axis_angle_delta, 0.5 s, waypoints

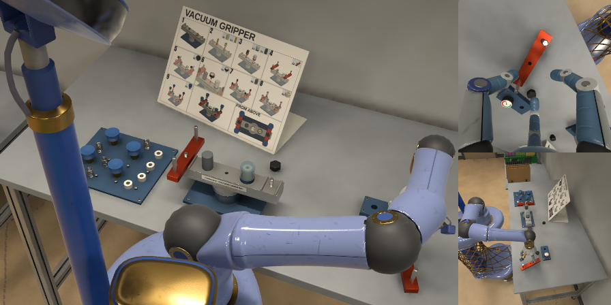R 291 -436 103, 0 0 -100, -9 100 0, 61, tips 0 -39 147, 33 19 147, -34 19 147. Base. Camera -602 -137 1145, 73 9 -68, 13 -99 1

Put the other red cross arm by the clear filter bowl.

position: -0.2 -0.8 -2.6; rotation: -0.90 -0.08 -0.43 0.3; gripper: 6.1; thumb: 0.0 0.0 0.0; index: 0.0 0.0 0.0; middle: 0.1 0.0 0.0
